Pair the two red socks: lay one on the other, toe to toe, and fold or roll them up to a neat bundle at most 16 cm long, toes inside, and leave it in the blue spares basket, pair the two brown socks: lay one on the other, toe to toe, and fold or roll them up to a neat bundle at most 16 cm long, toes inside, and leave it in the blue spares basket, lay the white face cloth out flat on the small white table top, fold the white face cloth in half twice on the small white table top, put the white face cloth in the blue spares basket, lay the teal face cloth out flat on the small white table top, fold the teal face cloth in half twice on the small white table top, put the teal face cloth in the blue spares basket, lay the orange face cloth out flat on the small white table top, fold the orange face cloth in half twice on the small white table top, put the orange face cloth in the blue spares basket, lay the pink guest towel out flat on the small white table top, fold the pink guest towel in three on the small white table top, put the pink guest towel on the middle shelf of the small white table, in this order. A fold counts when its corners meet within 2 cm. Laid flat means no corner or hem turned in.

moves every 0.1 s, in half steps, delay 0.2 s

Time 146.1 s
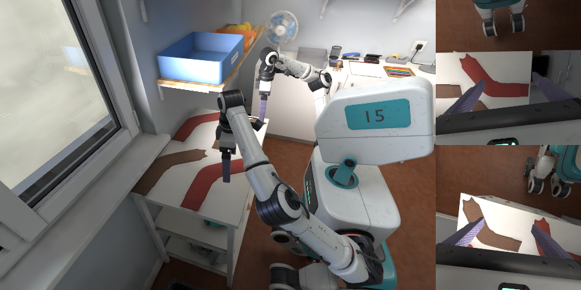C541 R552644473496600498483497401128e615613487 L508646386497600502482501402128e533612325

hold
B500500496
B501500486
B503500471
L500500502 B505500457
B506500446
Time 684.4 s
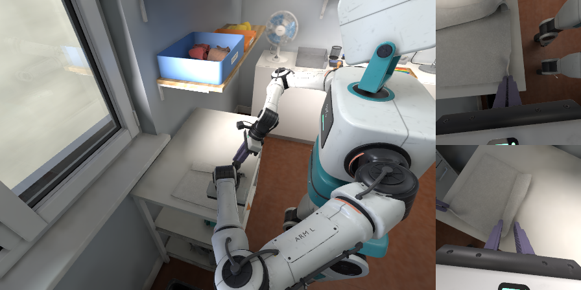C541 R512672421461592506505496600029e570608488 L508686368504598517596501473003e509602281

R487498507
hold
hold
R506500499502492502500
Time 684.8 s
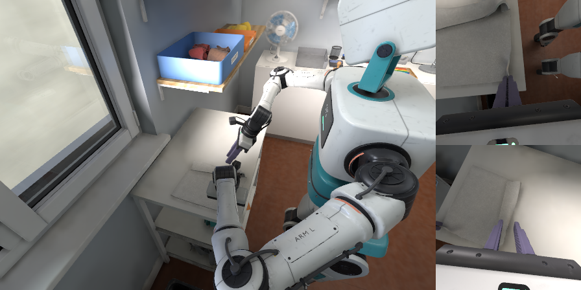C541 R507670423461591508514497599029e569607487 L508686368504598517596501473003e509602281

R512500497502482502504
R519500496500474502500
R521500494500468502500
R523500492500464504500
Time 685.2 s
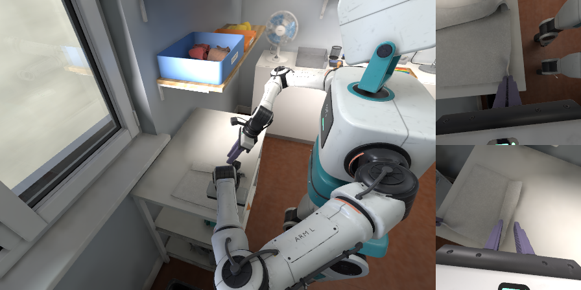C541 R508670423459591507507496600029e570607488 L508686368504598517596501473003e509602281

R525500493500464502500
R523500490500466502500
R519498490498466502500
R519498490498466500500e524480519
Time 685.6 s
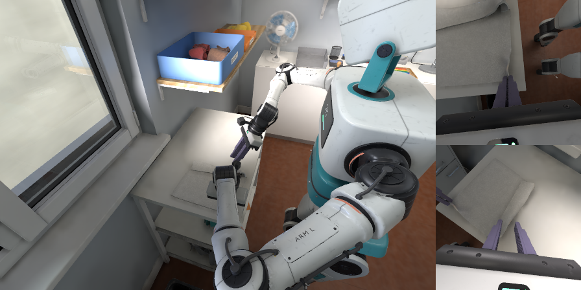C541 R513670421457590496481496598033e578605494 L508686368504598517596501473003e509602281

R519500490500466500505
R519502488500464500500
R519504490500464500504
R519508488500466500500
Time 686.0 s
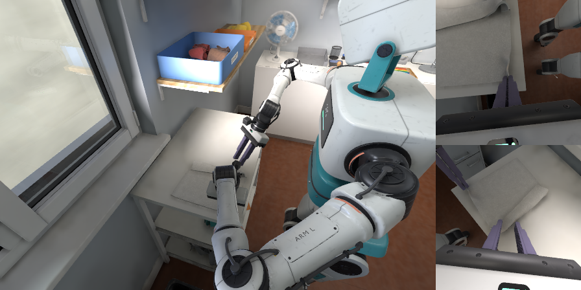C541 R518670418459590484456496590033e583602497 L508686368504598517596501473003e509602281

R520510486500466500505
R518510486500466498500
R514512485500466498500
R509512489500472500500
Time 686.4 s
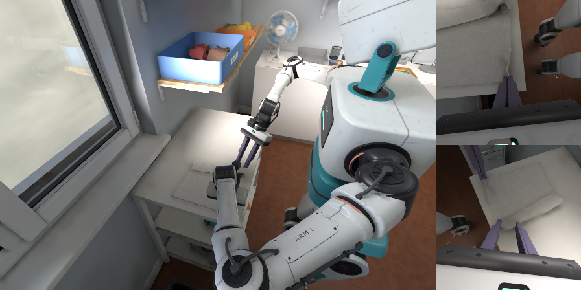C541 R522671415464590474434496575037e586600499 L508686368504598517596501473003e509602281

R507508493498480500500e496490500
R504504496e498494500
R502502498500498500500
hold
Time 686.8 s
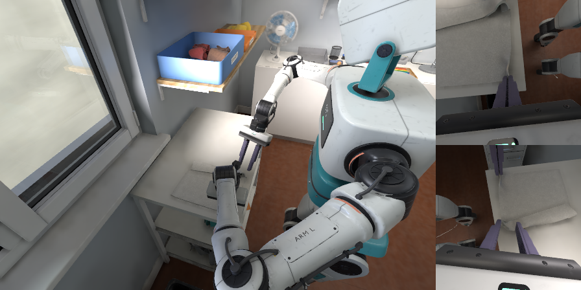C541 R524674413471590467420496560039e585599499 L508686368504598517596501473003e509602281

hold
R498516496502494498500
R497534490504488498500
R497540488504486498500
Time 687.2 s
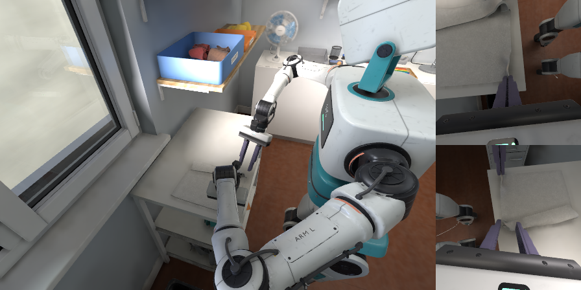C541 R525674413471590466419496559039e585599499 L508686368504598517596501473003e509602281

R499536490502488498500
R499522494502492498500
hold
hold
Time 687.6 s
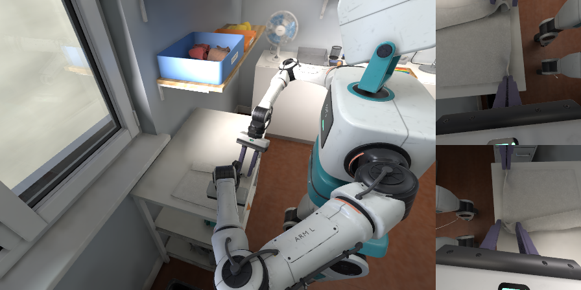C541 R524682410476591466414496551039e581602496 L508686368504598517596501473003e509602281

hold
R500500502500500500479
hold
hold
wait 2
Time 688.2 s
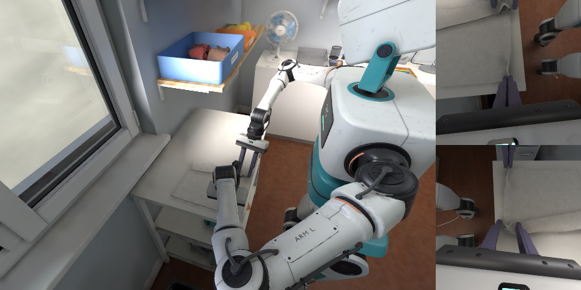C541 R524683410477591466413496549039e580603496 L508686368504598517596501473003e509602281

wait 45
R500500500500500500491
R500500500500500500491
R500500500500500500491
hold
hold
hold
hold
hold
R500500500500500500497
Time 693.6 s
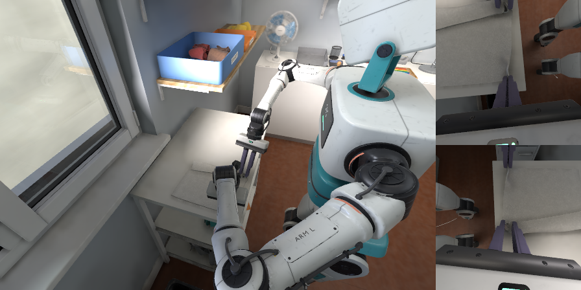C541 R524683410477591466413496550018e580603496 L508686368504598517596501473003e509602281

hold
R500500500500500500503
hold
R500500500500500500495
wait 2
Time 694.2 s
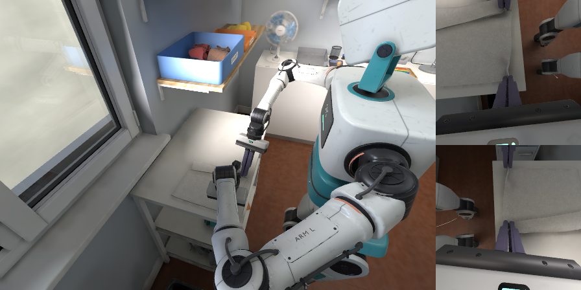C541 R524683410477591466413496550004e580603496 L508686368504598517596501473003e509602281

hold
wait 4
R500498500
R500492500
R500488500
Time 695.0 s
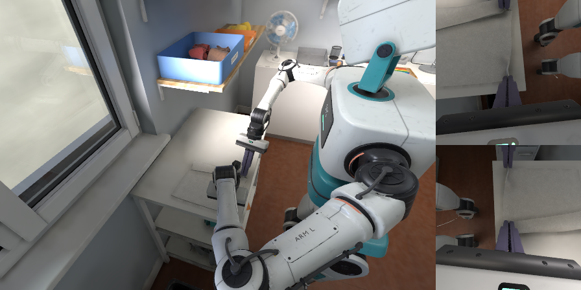C541 R524683410477591466413496550003e580603496 L508686368504598517596501473003e509602281

R500488502
R498490502
R500490500
R500488500
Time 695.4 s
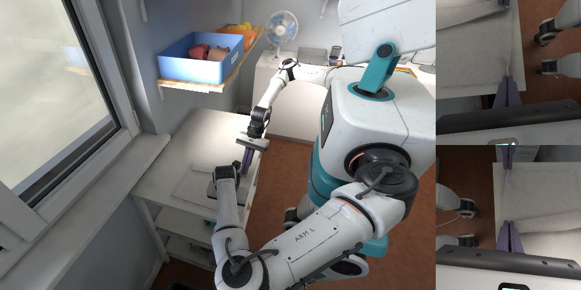C541 R524680410477591467413496550003e580602496 L508686368504598517596501473003e509602281

R500488502
R500488502
R502490502
R502490502
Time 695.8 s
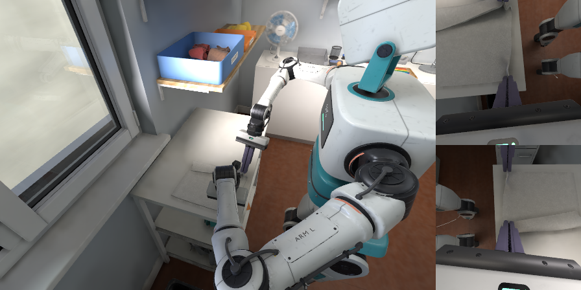C541 R524678411477591466413496550003e581600497 L508686368504598517596501473003e509602281

R500488504
R500488504
R501490506
R501490506e504486504
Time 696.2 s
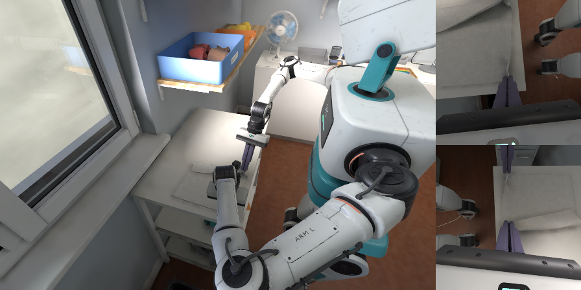C541 R524675411477591466413496550003e581599497 L508686368504598517596501473003e509602281

R501490506
R501492506
R501492506
R501492508
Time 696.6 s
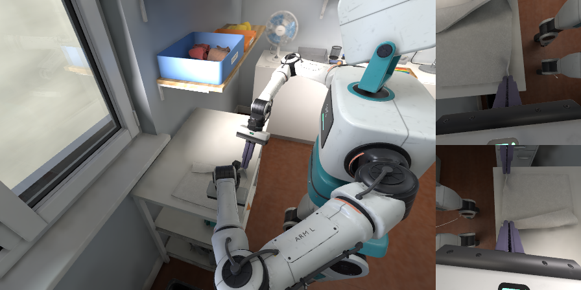C541 R524673413477591466413496550003e582597498 L508686368504598517596501473003e509602281

R503496510
R503498510
R503498510
R503498510
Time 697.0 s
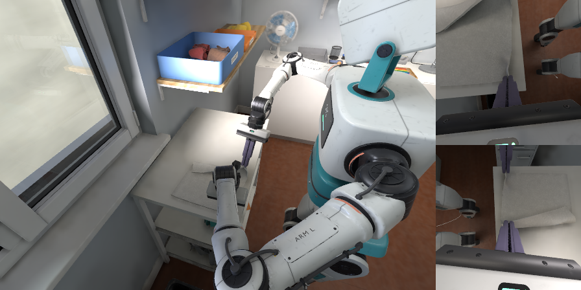C541 R525672415477591466413496550003e584596499 L508686368504598517596501473003e509602281

R505498511502498498500
R505496511
R503498510
R503500510
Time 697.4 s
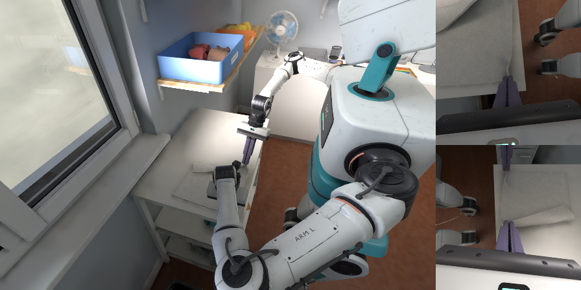C541 R526671417478592467413496549003e586595500 L508686368504598517596501473003e509602281

R503502510
R503502510502498498500
R505502511
R503500510
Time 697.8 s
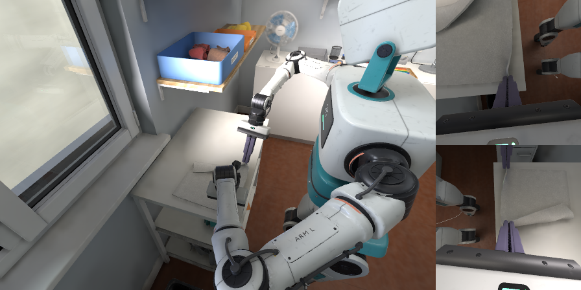C541 R526671419478592467413496548003e588595501 L508686368504598517596501473003e509602281

R503500510500498500500
R503500512
R505500513502498498500
R505500513
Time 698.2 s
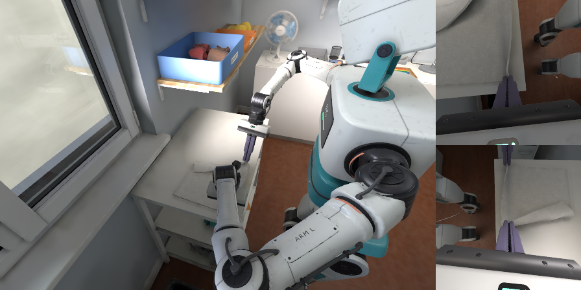C541 R527671422479592468412496547003e590595502 L508686368504598517596501473003e509602281

R501500508
hold
hold
R488486501500506500500 L490480499502498500500
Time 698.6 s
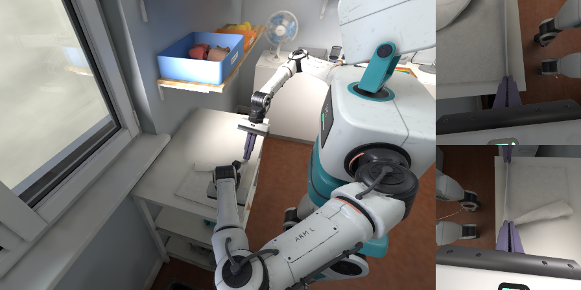C541 R528671424480593468412497547003e591594502 L508686368504598517596501473003e509602281

R474472501498514502500 L480458498506496499500
R462458500496522502500 L468440497510492497500
R454448499496528504500 L460428498515490496500
R449444503495530506500 L456420497515488496500
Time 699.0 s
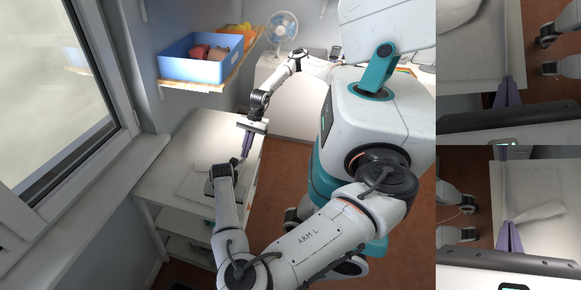C541 R524667424477592469415497553003e590593502 L505680368504598521597501475003e510601279

R447444506495532506500e488476497 L454418497514488498500
R447444506493534507500 L454422499514488498500
R449444505493532507500 L456426501514486498500
R451446505495532508500 L456434501514484500500e507478489
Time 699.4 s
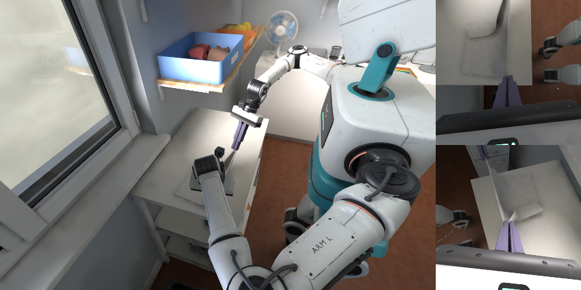C541 R512655425466590472430496571003e588589501 L495662368504595532599501484003e513595273

R453450507495534510500 L457442503512484499500e505478490
R455454507495534512500 L455450503510484499500
R459456508495532512500 L457454503510484499500
R461458504495532512500 L459454504510482501500
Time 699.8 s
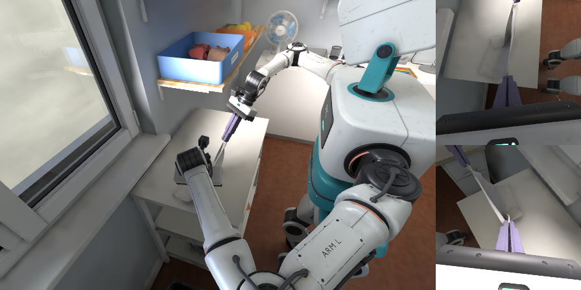C541 R501642427453586479453496588003e584585500 L485647369501591542600500497003e514590270

R462460502495532513500e481486490 L462456502510482501500
R461462506497532514500e477486488 L459458504510482501500
R459462508497530514500e475488485 L455460505510482501500
R457462511498530516500 L453460507510482503500
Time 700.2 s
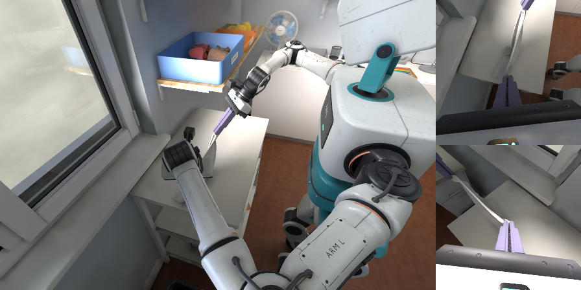C541 R493634428442581487473496596003e581583498 L477638369496588548600500508003e515588269

R454460513498532516500 L451458509510482503500
R448458517500532516500 L446456512510480503500
R440458520500532516500 L442454516512480503500
R431458523502530518500 L434452519514482503500
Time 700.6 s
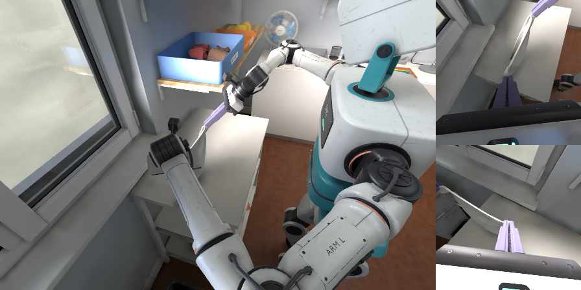C541 R484625430432573500497496600003e575581494 L466629371488584553598500522003e514587270

R429458523502528518500e459490465 L427454522513482505500
R442464520502522514500e467484468 L438462519510484505500
R458474516503516510500e476488475 L454472515508488505500
R479486510503510506500e487496487 L475486507
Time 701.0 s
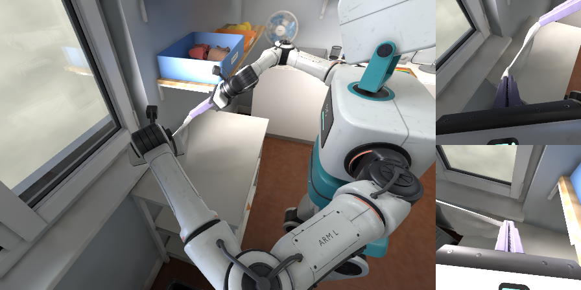C541 R469616435425564516518497598003e566580487 L452619376479578558594500534003e511585275

Re494502495 L492494501
R500500502
hold
hold
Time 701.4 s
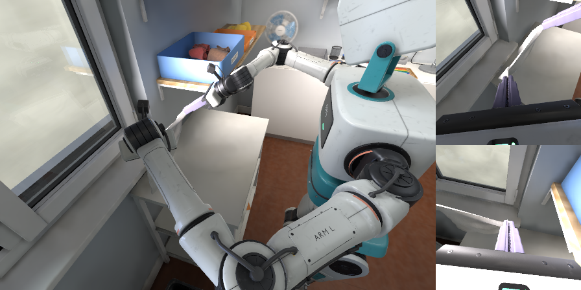C541 R465614436424561522524496597003e563578484 L447616378475576560593500538003e509584278

hold
hold
hold
hold
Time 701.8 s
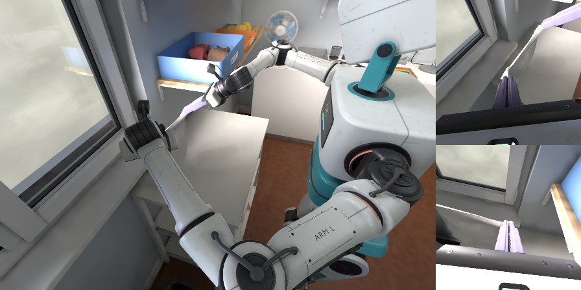C541 R465614436424561522524496597003e563579484 L447616378476577559593500538003e509584278

hold
hold
hold
R479504508502502502500 L479504508504494500500
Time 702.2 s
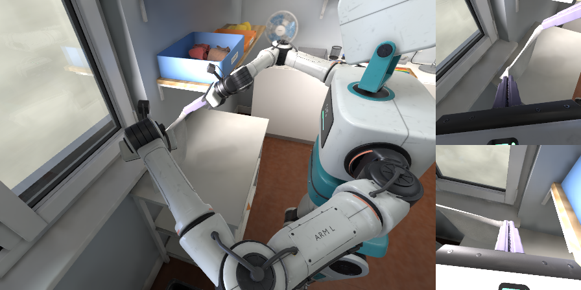C541 R465614436424561522524496597003e563579484 L447616378476577559593500538003e509584278

R458510516501506506500 L456512519506490503500
R441524526501508508500 L438524530508486505500
R438538534503506508500 L436538533508486505500
R469556525502502504500 L469558525502494502500
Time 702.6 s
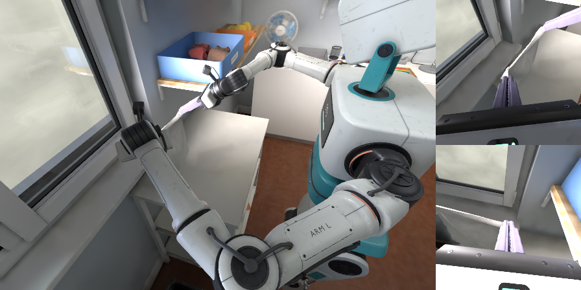C541 R459615439423559524527496596003e561580483 L441618381472575560591500542003e508585281

R508574515500498498500e509532513 L508574515496502500500
R536580504499494494500e518524520 L538578506490510497500
R549582497497492488500 L551578497485516492500
R557580494496490483500 L555576494483518492500
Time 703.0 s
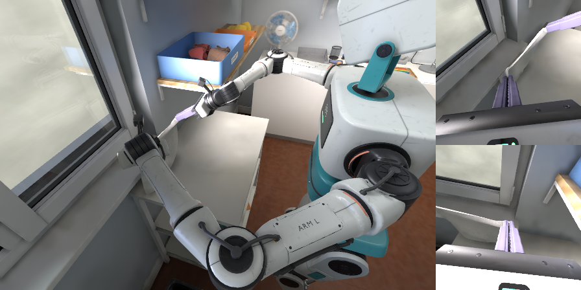C541 R457631443423559524526495596003e562588484 L439634386472576559591501542003e505591286

R561574494496488483500 L557576490483520494500e502508496
R563570491496482481500 L562574486483520494500
R562568488496478477500 L564568487483522494500
R560562486498476478500 L562564486483522494500
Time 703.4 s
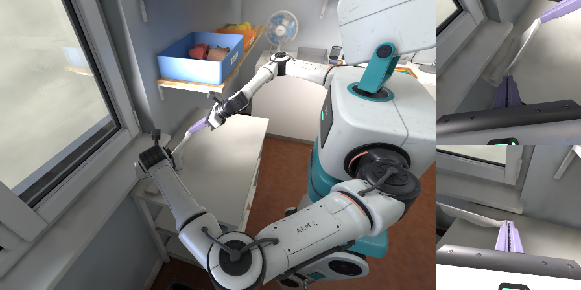C541 R470647442429568514516496599003e568592489 L452651384484584552596501529003e506594285

R558556484500476478500 L562558488484520496500
R556552484500474478500 L560552488484520498500
R554548484500474478500e515488512 L560548486484520498500
R556546484500472480500 L562546486484520496500
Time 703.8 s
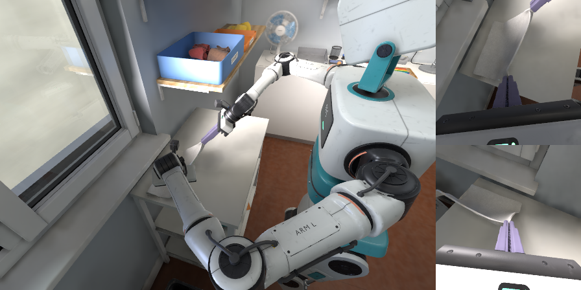C541 R482660439439580502497495600003e574594494 L465664380493590543599502513003e506597284

R560544482502472480500 L562546483484520498500
R562544483504472482500 L562542485486520499500
R560544482504472484500 L560542484486518499500
R558544484504470484500 L558540488484518500500
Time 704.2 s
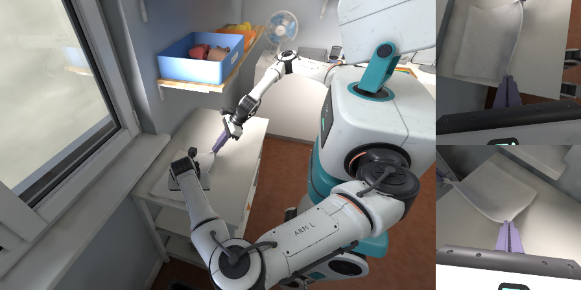C541 R495670435452587492476496597003e577593496 L479674377499595532600501498003e507599284

R558540486505470487500 L562538488484518500500
R560534482505470487500e504494502 L564534485486516500500e498500504
R567530479505468488500e502490502 L566532481488516501500
R575526476505468490500 L573528480490516501500
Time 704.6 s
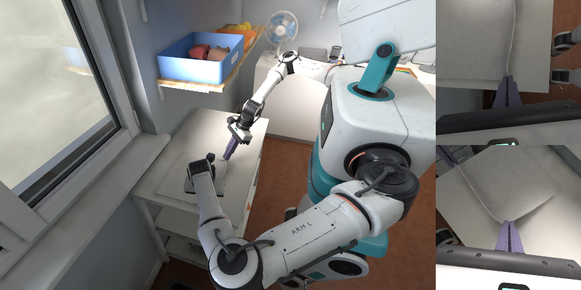C541 R506678431463592486457496590003e579593497 L491682374502597522599501487003e507600285

R581522473505470490500 L577524478492516501500
R569514475505476492500 L565514479494512501500
R548508481502484496500 L546508483496508500500
R525506491500492498500 L525504491
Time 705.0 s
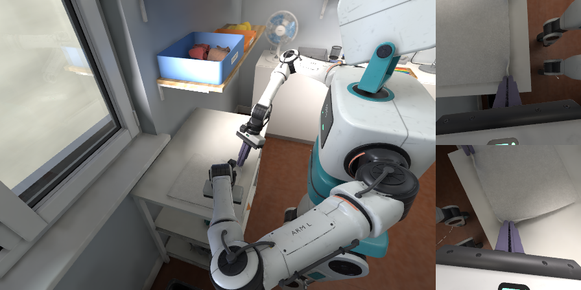C541 R522684425473595482437496578003e580593497 L506687369502599515597501475003e507601284

hold
R500500500
hold
R500498500500498500500
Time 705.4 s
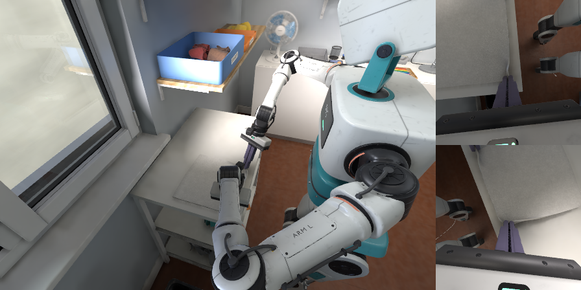C541 R527685423475595482433497574003e581594498 L511688367503599514596501473003e508602283

R500500500500498500514 L500500500500500502515
R500498500500500500511 L502498500500500502511
R500496502500500500525 L502496500500500500525
R500496502 L502494500
R500496500 L502494500
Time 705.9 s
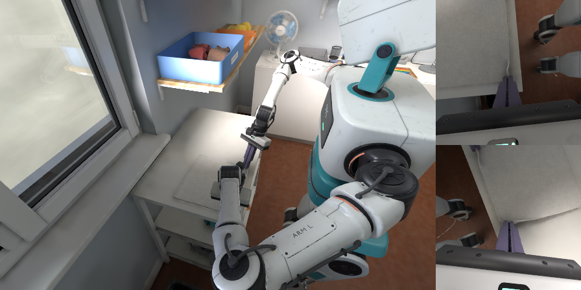C541 R527684423475595481433497574010e582593498 L511688367502599514596502473003e508601283

hold
L500498498
R500500502
hold
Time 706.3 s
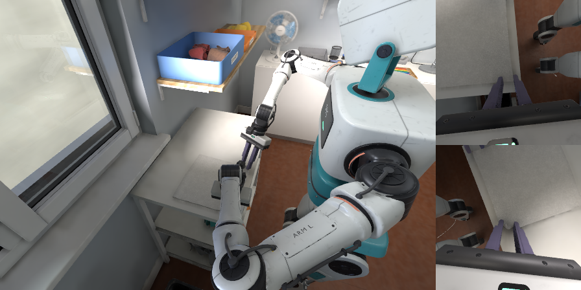C541 R527683423475595481433497574027e582593498 L511687367502599514596501473028e508601283

R500500500
hold
hold
R500478502500504500505 L498476500502496500505
R499456506500510500500 L496454498504490498500
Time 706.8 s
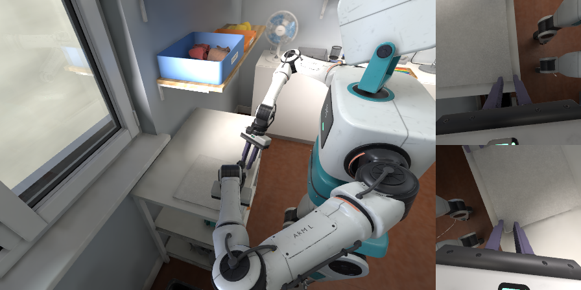C541 R527683424475595481433497574028e582593498 L511687367502599514596501473028e508601282

R499448508500518500500e509468507 L494444497506480499500
R497450510500522500500e508472505 L496448500506472499503
R493460509500524500503 L492460503506468499500
R487474509500524500504 L487474507506468499500
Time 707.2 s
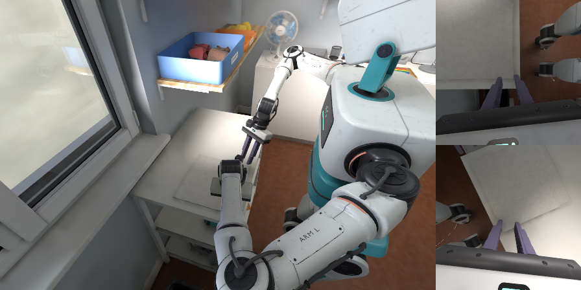C541 R527674425473595484440497580033e584589499 L510677367501598518599502484036e509598279

R481482508500522502500 L481482512506466499500
R477488508500522502500 L476486516506466501503
R475490507500522502500 L476488516506466501500e495492508
R473490507500522502503 L474490515506468501500e495494508
